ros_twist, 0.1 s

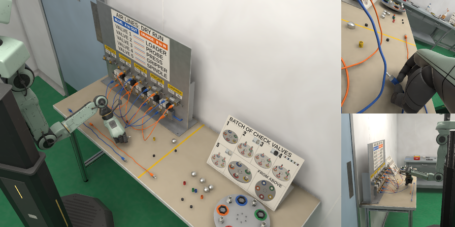R 316 -332 14, 13 -14 -98, -75 -67 0, 0, tips 22 42 129, 25 67 131, 8 54 77, -13 52 68. Base. Camera -844 -903 1464, 69 18 -70, 25 -97 0

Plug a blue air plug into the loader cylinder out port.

twist: {linear: {x: 0.001, y: -0.002, z: -0.025}, angular: {x: 0.04, y: 0.06, z: 0.38}}
gripper: {position: 0.000}
thumb: {thumb_x: 0.000, thumb_y: 0.000, thumb_z: 0.000}
index: {index_x: 0.000, index_y: 0.000, index_z: 0.000}
middle: {middle_x: 0.000, middle_y: 0.000, middle_z: 0.000}
ring: {ring_x: 0.000, ring_y: 0.000, ring_z: 0.000}
cmd_vel: {linear: {x: 0.000, y: 0.000}, angular: {z: 0.00}}
